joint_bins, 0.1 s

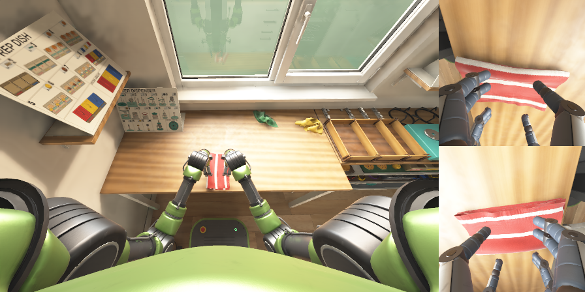R joints -27 -6 111 -13 -66 -146, 453 -39 842, 0 15 -99, -100 5 1, 71, tips 0 -45 146, 12 43 147, -12 43 147. L joints -23 -8 112 -11 -65 -150, 453 60 840, -1 -15 -99, 100 4 -1, 71, tips 0 45 146, 12 -43 147, -12 -43 147. Torso joints 648. Base. Head 0 58. Camera 102 0 1640, 53 0 -85, 0 -100 0

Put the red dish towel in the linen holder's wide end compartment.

128 128 124 128 132 129 163 128 128 128 128 128 128 128 128 128 128 128 123 127 132 129 163 128 128 128 128 128 128 128 128 128 128 128 128 128 128 128
